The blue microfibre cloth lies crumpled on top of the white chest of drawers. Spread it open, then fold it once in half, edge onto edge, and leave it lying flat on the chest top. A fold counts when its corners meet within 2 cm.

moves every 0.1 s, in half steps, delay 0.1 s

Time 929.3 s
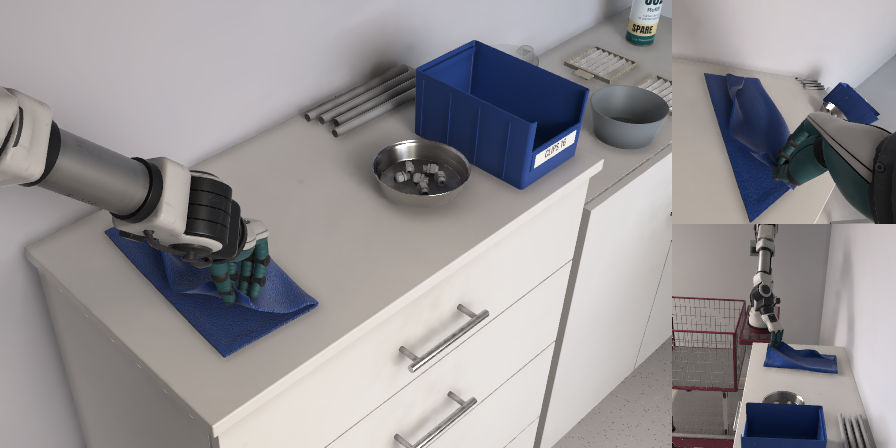C538 R471696460500600500525500597001t517536626i521554626m504550627r487547622e412586380

hold
hold
hold
R496512486500502500500
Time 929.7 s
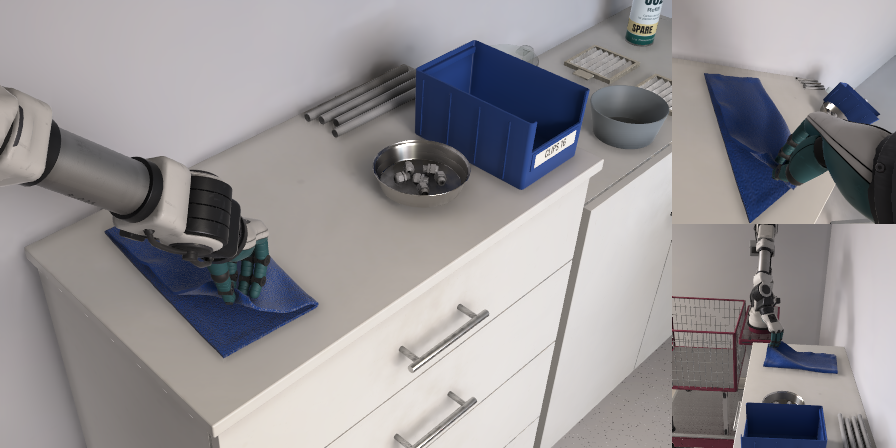C538 R471696460500600500526500597001t517536626i521554626m504550627r487547622e412586380

R496528476500504500500
R495534474500506500500
R496530476
R498518484500502500500
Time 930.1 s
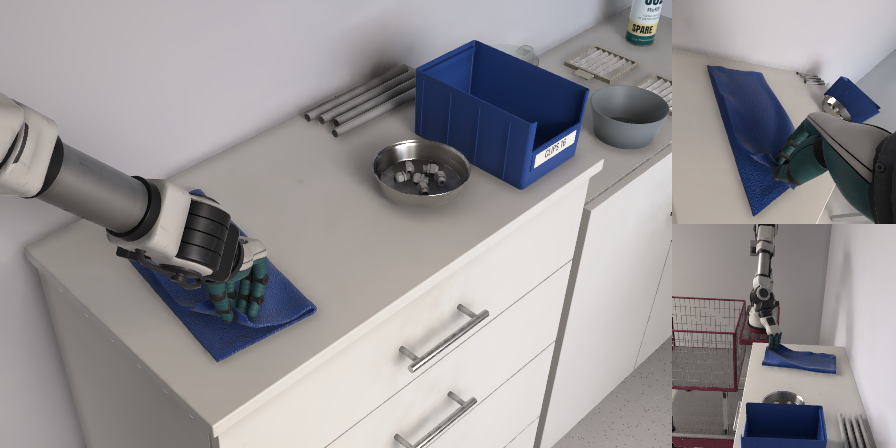C538 R470703456500600500529500596001t517536626i521554626m504550627r487547622e413586381

hold
hold
R499496496
hold
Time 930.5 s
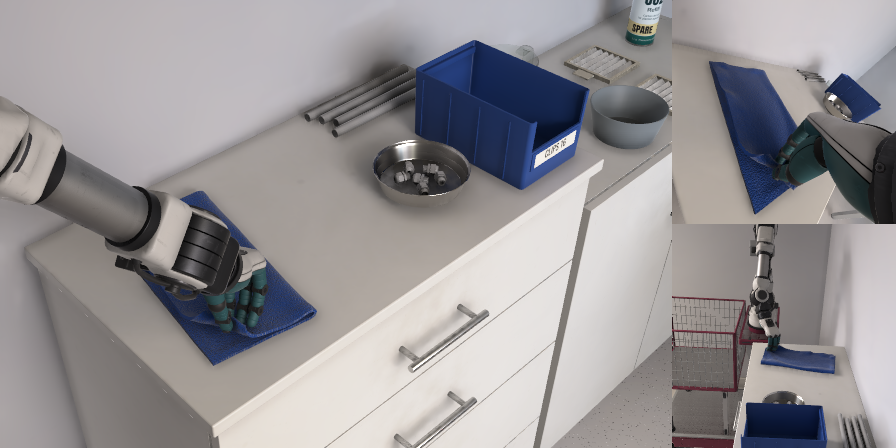C538 R470704455500600500529500596001t517536626i521554626m504550627r487547622e414586381

hold
hold
Rt499513496
Rt499508497i500497499m500500498r500505501
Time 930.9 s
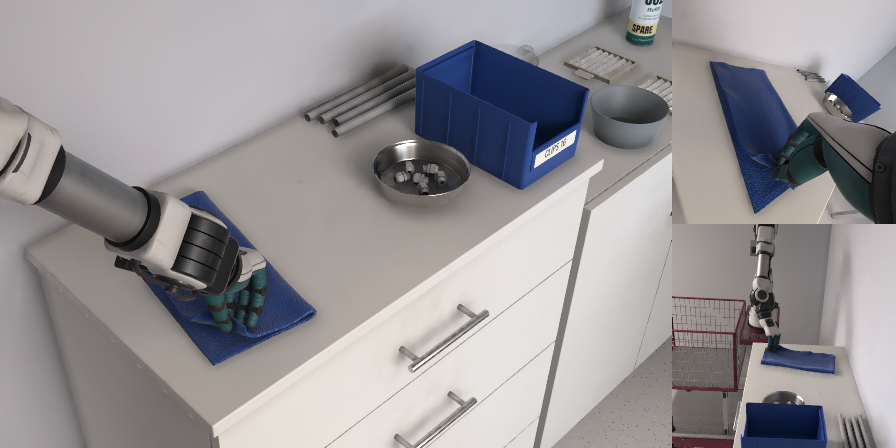C538 R470704455500600500529500596001t517536626i521554626m504550627r487547622e413586381

R499496498t499496499i500509500m499513500r499517501
Rt499486499i500518500m500520499r500525500
Rt499483499i500515499m500516499r500518499
Ri500513499m500513499r501509499
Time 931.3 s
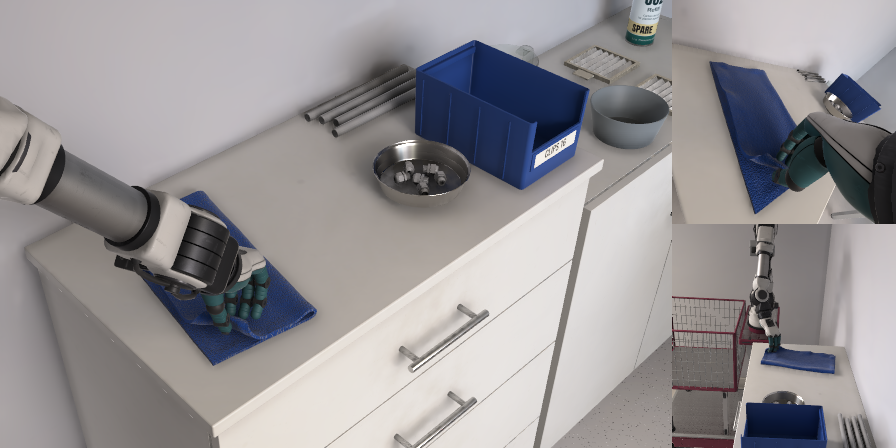C538 R470704455500600500529500596028t515525625i521568626m504568626r487569622e413586381

Rr500506499
Rm500504500r500504500
hold
hold
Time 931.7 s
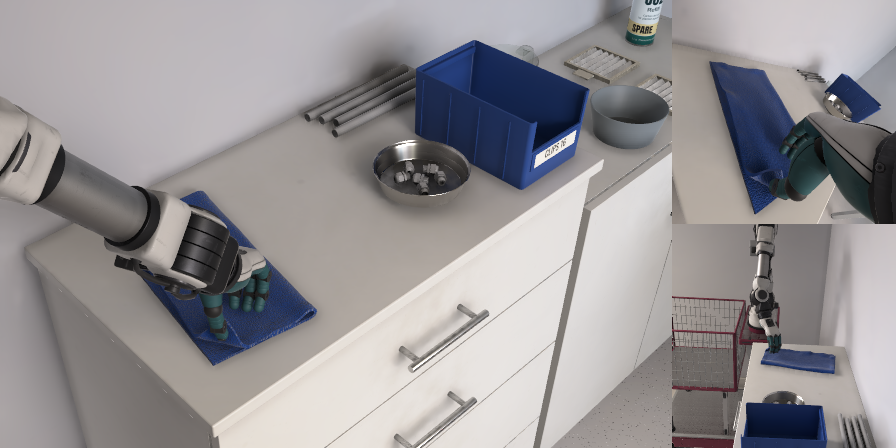C538 R470703455500600500529500596041t515519624i521574625m504575625r487574622e413586381

hold
R501494498
Rt500501500
R499494498
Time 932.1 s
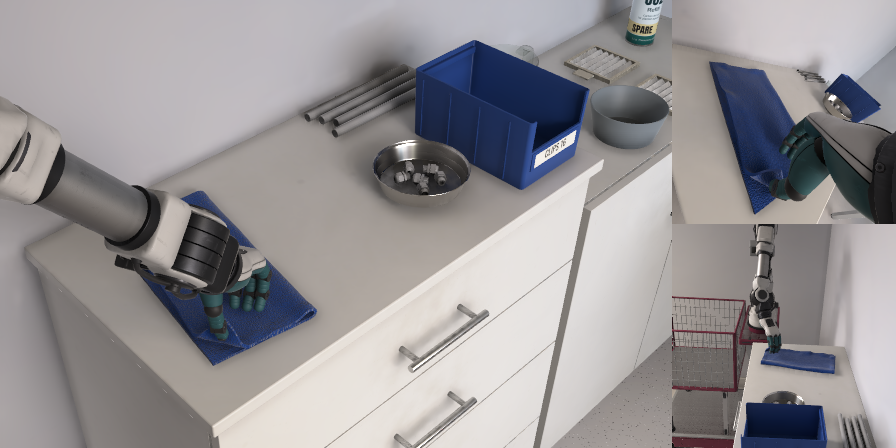C538 R470703455500600500529500596041t515519624i521574625m504575625r487575622e413586381

R499492496
R499474496
R499452498
R493428504500502500500
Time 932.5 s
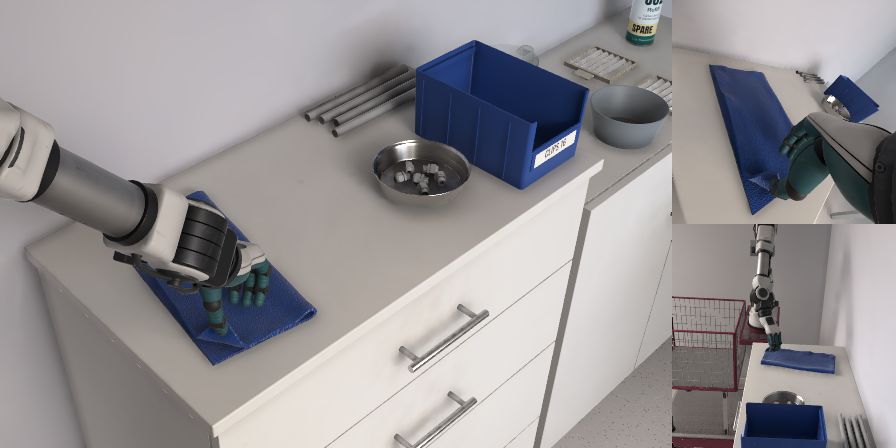C538 R470699455500600500529500596040t515519624i521574625m504575625r487575622e411585378

R483410515500506500500
R469408533500510500500
R453412550500514500500
R446424555500514500500
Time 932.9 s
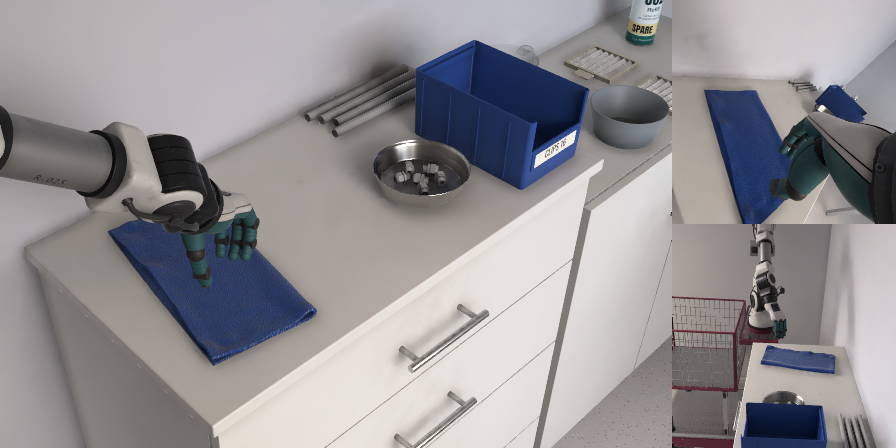C538 R462679463500600500536500593040t515520624i521574625m504575625r487575622e405584368

R450432552500514500500
R458444544501512502500
R471458530502510501500
R483476515
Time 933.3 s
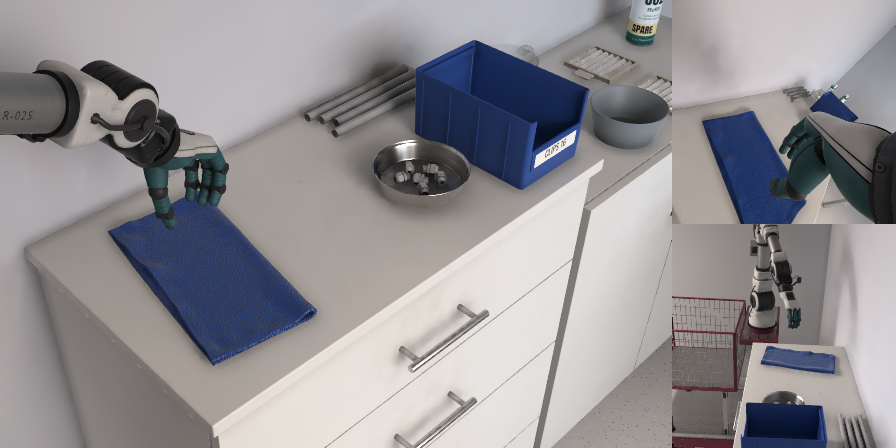C538 R455670471500600500542500591040t515520624i521574625m504575625r487575622e403584367

R493488504500502500500
R498496499
hold
hold
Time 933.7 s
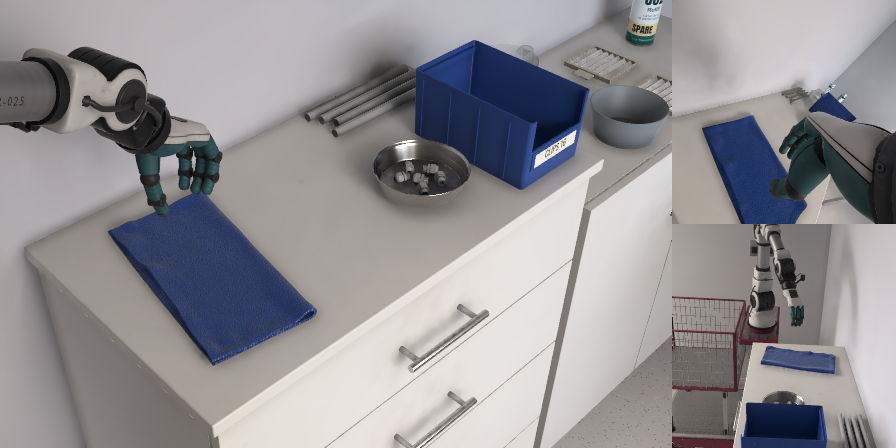C538 R454668473500600500543500590040t515520624i521574625m504575625r487575622e403584367

hold
hold
hold
hold
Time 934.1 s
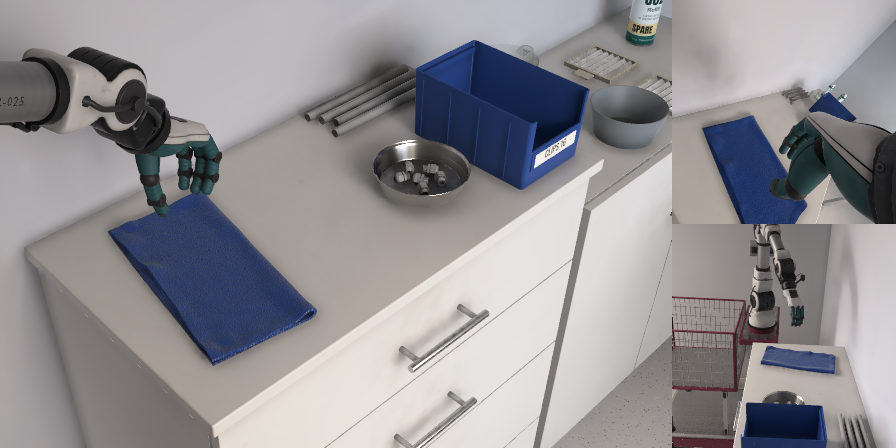C538 R454669472500600500543500590040t515520624i521574625m504575625r487575622e403584367

hold
hold
hold
hold
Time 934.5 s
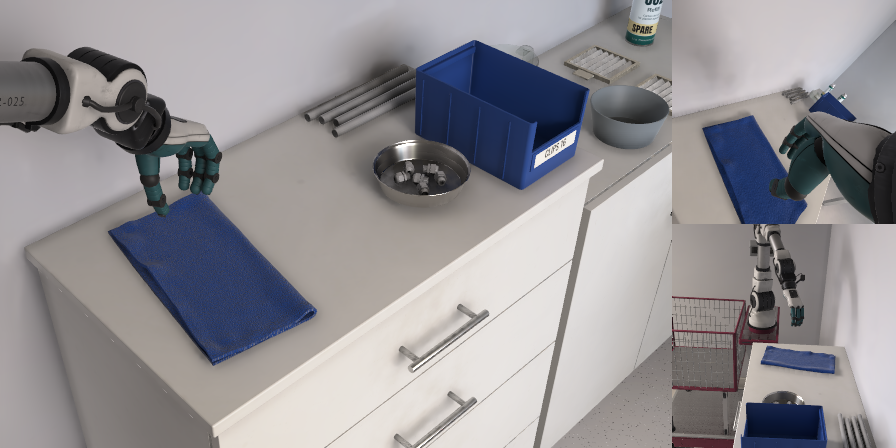C538 R454669472500600500543500590040t515520624i521574625m504575625r487575622e403584367

hold
hold
hold
hold
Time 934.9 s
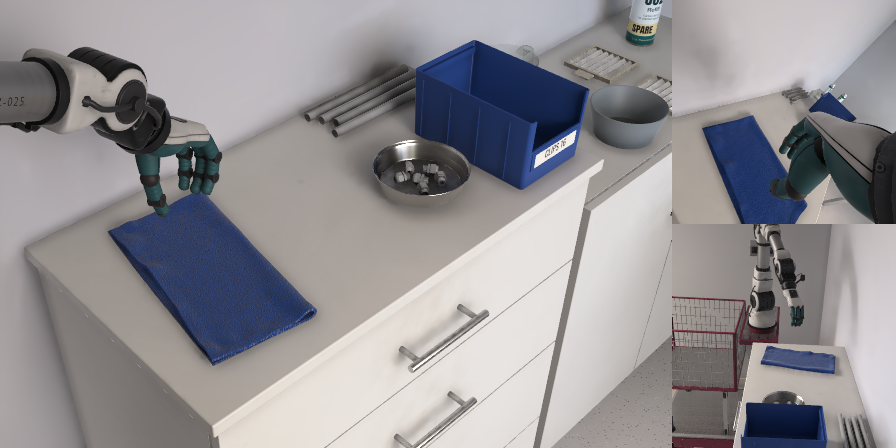C538 R454669472500600500543500590040t515520624i521574625m504575625r487575622e403584367

done
